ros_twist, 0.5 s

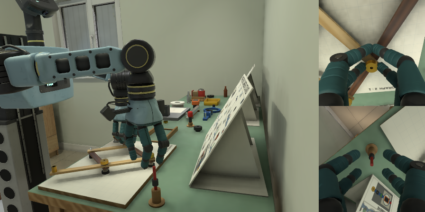R 600 -373 114, 0 0 -100, -70 71 0, 35, tips 19 -26 131, 19 26 131, -19 26 131, -19 -27 131. L 443 -90 43, 0 0 -100, 31 95 0, 0, tips 19 6 130, 19 -5 130, -19 -17 131, -19 16 131. Base. Camera 743 -838 326, -22 96 -20, 98 21 -5

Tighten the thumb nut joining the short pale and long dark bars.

right_twist: {linear: {x: 0.000, y: 0.000, z: 0.000}, angular: {x: 0.00, y: 0.00, z: 0.00}}
right_gripper: {position: 0.035}
right_thumb: {thumb_x: 0.000, thumb_y: 0.000, thumb_z: 0.000}
right_index: {index_x: 0.000, index_y: 0.000, index_z: 0.000}
right_middle: {middle_x: 0.000, middle_y: 0.000, middle_z: 0.000}
right_ring: {ring_x: 0.000, ring_y: 0.000, ring_z: 0.000}
left_twist: {linear: {x: 0.007, y: 0.010, z: 0.000}, angular: {x: 0.00, y: -0.01, z: -0.73}}
left_gripper: {position: 0.000}
left_thumb: {thumb_x: 0.000, thumb_y: 0.000, thumb_z: 0.000}
left_index: {index_x: 0.000, index_y: 0.000, index_z: 0.000}
left_middle: {middle_x: 0.000, middle_y: 0.000, middle_z: 0.000}
left_ring: {ring_x: 0.000, ring_y: 0.000, ring_z: 0.000}
cmd_vel: {linear: {x: 0.000, y: 0.000}, angular: {z: 0.000}}
